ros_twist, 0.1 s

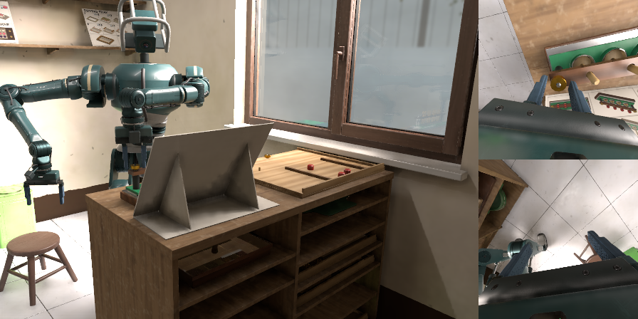R 281 -380 683, 0 0 -100, 0 -100 0, 110. L 592 1 908, 1 0 -100, -17 98 0, 42. Base. Camera 1866 144 1244, -96 14 -25, 15 99 2

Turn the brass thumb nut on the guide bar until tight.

right_twist: {linear: {x: 0.000, y: 0.000, z: 0.000}, angular: {x: 0.00, y: 0.00, z: 0.00}}
right_gripper: {position: 0.110}
left_twist: {linear: {x: 0.000, y: 0.000, z: 0.000}, angular: {x: 0.00, y: 0.00, z: 1.16}}
left_gripper: {position: 0.042}
cmd_vel: {linear: {x: 0.000, y: 0.000}, angular: {z: 0.00}}
